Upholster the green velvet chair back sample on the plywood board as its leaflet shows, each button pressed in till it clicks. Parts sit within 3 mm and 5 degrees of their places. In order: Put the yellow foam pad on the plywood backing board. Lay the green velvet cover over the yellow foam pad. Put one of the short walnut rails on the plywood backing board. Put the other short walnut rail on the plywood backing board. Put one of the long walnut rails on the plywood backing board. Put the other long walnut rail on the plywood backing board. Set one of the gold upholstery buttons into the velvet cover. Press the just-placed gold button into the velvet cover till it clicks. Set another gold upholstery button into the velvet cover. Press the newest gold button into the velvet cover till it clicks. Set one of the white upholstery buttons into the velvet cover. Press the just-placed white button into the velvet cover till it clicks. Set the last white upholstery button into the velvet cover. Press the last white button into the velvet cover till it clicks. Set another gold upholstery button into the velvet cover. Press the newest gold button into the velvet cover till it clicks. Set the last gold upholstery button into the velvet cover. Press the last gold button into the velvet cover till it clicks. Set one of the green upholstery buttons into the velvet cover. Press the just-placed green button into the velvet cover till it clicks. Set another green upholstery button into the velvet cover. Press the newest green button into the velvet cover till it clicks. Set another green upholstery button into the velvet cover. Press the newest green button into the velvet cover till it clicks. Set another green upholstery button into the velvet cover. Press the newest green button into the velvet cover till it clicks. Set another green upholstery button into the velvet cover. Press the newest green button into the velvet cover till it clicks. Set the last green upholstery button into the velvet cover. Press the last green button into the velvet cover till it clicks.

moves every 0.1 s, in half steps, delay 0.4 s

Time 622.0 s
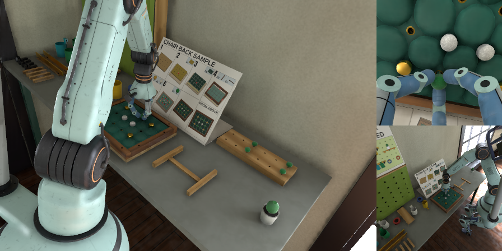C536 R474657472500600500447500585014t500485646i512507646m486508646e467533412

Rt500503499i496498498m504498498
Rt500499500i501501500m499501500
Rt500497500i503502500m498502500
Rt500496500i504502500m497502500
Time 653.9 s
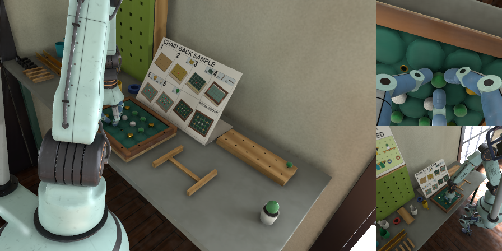C536 R448658462504600502447501585025t500480645i516509645m480512646e457529407

R490498526498500508500t500518493i478487490m517489491
R492510520498500506500t500502499i498499499m502498499
R496516508t500495503i506504504m494503504
R498510502
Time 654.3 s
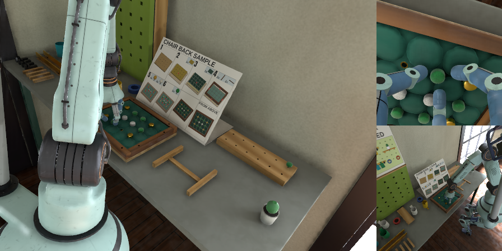C536 R447655463503600502447500585032t500475647i522513646m481511646e458529406

Rt500492504
Rt500491504
Rt500490504m499501500
R502502498t500488505
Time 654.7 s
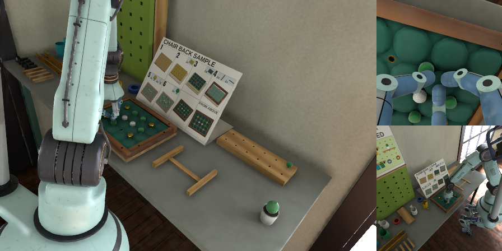C536 R446657467500600500447500585017t500485643i515509645m485508645e457530409

R504474496t500487505
R514448492t500486505
R546452485t500498500
R580474479t500505499
R598488478500502500500t500506498
